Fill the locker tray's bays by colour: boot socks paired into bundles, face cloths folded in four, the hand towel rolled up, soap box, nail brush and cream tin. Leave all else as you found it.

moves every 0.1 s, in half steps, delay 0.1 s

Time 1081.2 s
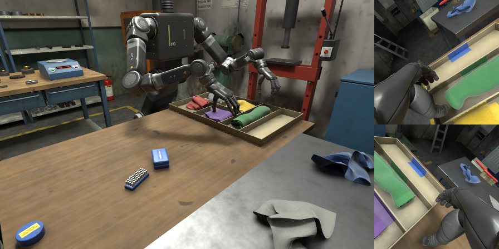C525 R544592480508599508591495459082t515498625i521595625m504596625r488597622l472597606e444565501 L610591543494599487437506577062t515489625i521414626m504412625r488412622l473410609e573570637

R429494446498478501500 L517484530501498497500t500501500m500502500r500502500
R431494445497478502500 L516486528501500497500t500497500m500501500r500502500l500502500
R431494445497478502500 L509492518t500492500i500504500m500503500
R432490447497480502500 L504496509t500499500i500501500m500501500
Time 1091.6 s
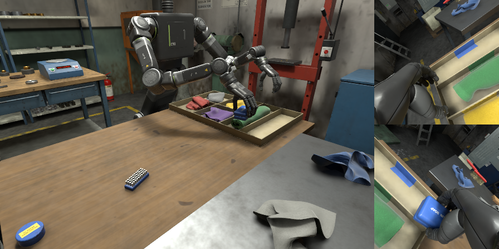C525 R566592477506600497583493445051t515515624i521581625m504582625r487581622l472584609e466563505 L614588549496599488437507577061t515491625i521416626m504415625r488415622l473413609e574569643

R575506535500516500500
R577508531500514500500
R579510530500514500500
R576514529500514500500e581454533
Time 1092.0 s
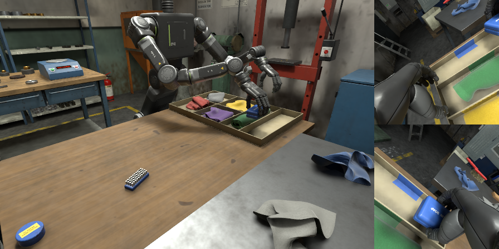C525 R584594485505600497575494434051t515515624i521581625m504582625r487581622l472584609e483561513 L614588549496599488437507577061t515491625i521416626m504415625r488415622l473413609e574569643

R566514524500514500500e572444522
R551518517500510500500e560446518
R533520510e543462515
R518522505e529476512
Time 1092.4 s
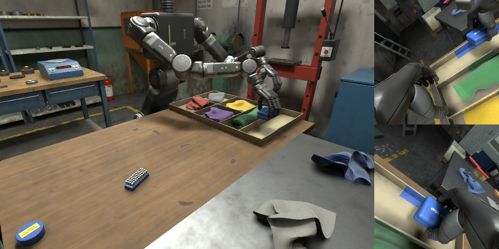C525 R596598490504600497569495428051t515515624i521581625m504582625r487581622l472584609e498550519 L615589550496599488437507577061t515491625i521416626m504415625r488415622l473413609e574568643

R508524502e519484511
R504518502e514490510
R500508500e509494506
Re504498502
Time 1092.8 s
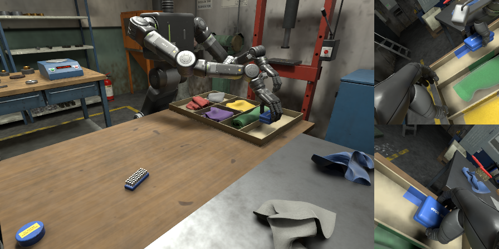C525 R600603490504600497569495428051t515515624i521581625m504582625r487581622l472584609e502547521 L614588549496599488437507577061t515491625i521416626m504415625r488415622l473413609e574568643

R497496499500502500500
R496496501
hold
hold
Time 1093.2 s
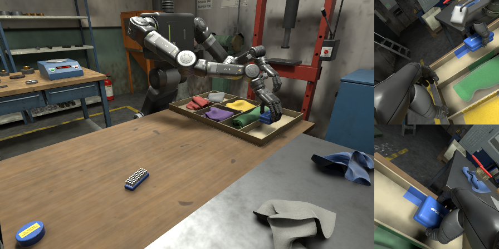C525 R600603490504600497568495427051t515515624i521581625m504582625r487581622l472584609e502546521 L614588549496599488437507577061t515491625i521416626m504415625r488415622l473413609e574569643

hold
hold
R493496497
hold
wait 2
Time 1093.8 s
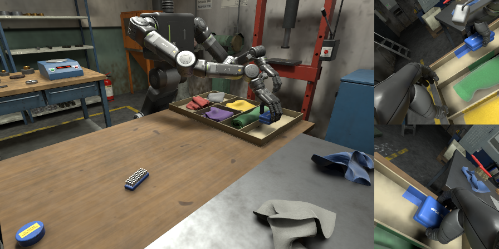C525 R599603490504600496568495427051t515515624i521581625m504582625r487581622l472584609e502547521 L615588549496599488437507577061t515491625i521416626m504415625r488415622l473413609e574568643

R497512502
R496526505e508494505
R494532506501500502500e509490503
R496526501e512488507
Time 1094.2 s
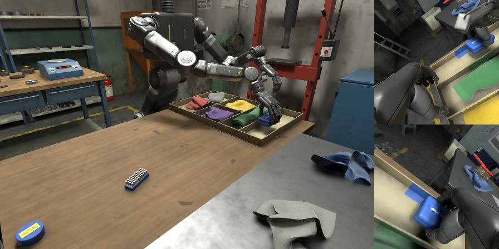C525 R599607490504600497569495427051t515515624i521581625m504582625r487581622l472584609e502547522 L614588550496599488437507577061t515491625i521416626m504415625r488415622l473413609e574568643

R497522502e509494511
R497518502e509494511
R496514501e508496509
R494510499e508496509
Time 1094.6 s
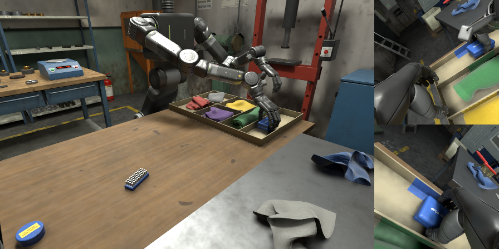C525 R599613491503600497568496427051t515515624i521581625m504582625r487581622l472584609e504545523 L615588549496599488437507577061t515491625i521416626m504415625r488415622l473413609e574569643

R496510501e508496509
R496512501e508496512
Re505500508
hold
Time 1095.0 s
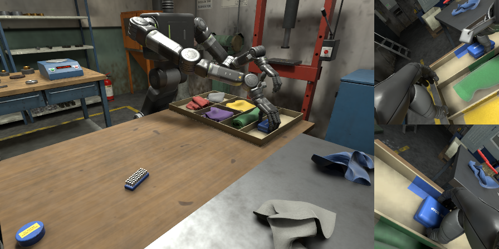C525 R599615490503600497568496427051t515515624i521581625m504582625r487581622l472584609e506544525 L615589549496599488437507577061t515491625i521416626m504415625r488415622l473413609e574569643

hold
R495500503t499512498i500492499m500496499r501498500
Rt500499500i500499500m500499500r500499500
R496500505i500501500m500501500r500501500l500501500
Rt500498500i500501500m500502500r500502500l500502500
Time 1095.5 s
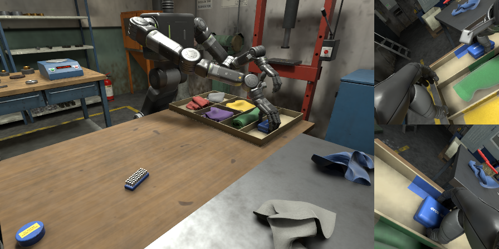C525 R599615490503600497568496427052t515515624i521582625m504582625r488582622l472584609e506544525 L615588549496599488437507577061t515491625i521416626m504415625r488415622l473413609e574569643

Rt500498500i500502500m500502500r500503500e502494499
R495498503
Rt501492500i500504500m500505500r500504500l501501500
Rt501491500i500504500m500504500r500502500l500502500
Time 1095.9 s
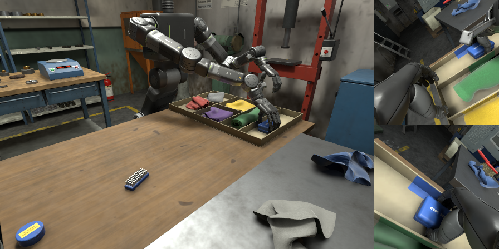C525 R599615490503600497568496427056t514514624i521585625m504585625r487585622l472586609e506543525 L615588549496599488437507577061t515491625i521416626m504415625r488415622l473413609e574569643

Rt501490500i500503500
Rt501490499i500499500m500504500
Rt501489499
Rt501488499i500498500m500505500
R495492503t501486499m500507500l500501500
R497480502t501485499
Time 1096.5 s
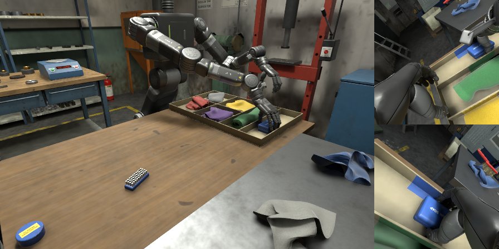C525 R599615490503600497568496427057t515513625i521587625m504585625r487587622l472588609e506543524 L615588549496599488437507577061t515491625i521416626m504415625r488415622l473413609e574569643

R497470502t500483498i500501500m500510500r500501500l500501500
R497464502t500483498m500511500e489486476
R492464503t500485498i500503500m499512499r500503500l500503499e489486472
R491462504i500503500m500501500e486484468
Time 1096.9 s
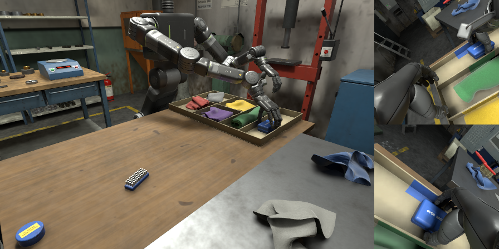C525 R599611490504600497568495427071t516504624i521587625m504593626r487587622l472590609e504542520 L614588550496599488437507577061t515491625i521416626m504415625r488415622l473413609e574569643

R491460504t499487498i500505500m500498500r500505500l500504498e486484471
R491458501t499495499m500496500e490482473
R492464498t500506501m500497500
R496480498t500510502
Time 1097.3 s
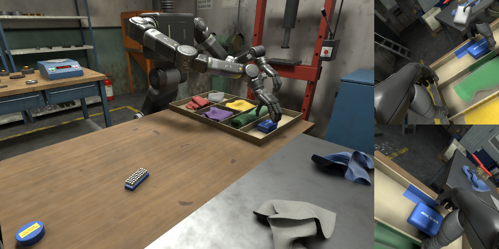C525 R598603491504600497568495427087t515491622i521592625m504594625r487592622l473591608e501539514 L614588550496599488437507577061t515491625i521416626m504415625r488415622l473413609e574569643

hold
R498498501
hold
R480494491m500501500 L486498490502498499500
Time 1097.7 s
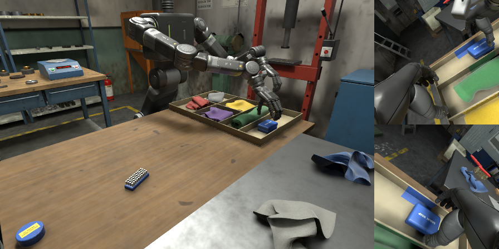C525 R598601490503600497568496427077t515500624i521592625m504592625r487593622l473591609e501538513 L615588550496599488437507577061t515491625i521416626m504415625r488415622l473413609e574569643

R449490473500498500500 L465498472502494499500
R423486459i500501500r500501500l499504498 L450498456502492499500i500501500m500501500r500501500
R412484457503498501500 L445500452503492498500
R413484461503496501500t500499500i500501500m500501500r500501500l499505498 L446500454503492498500
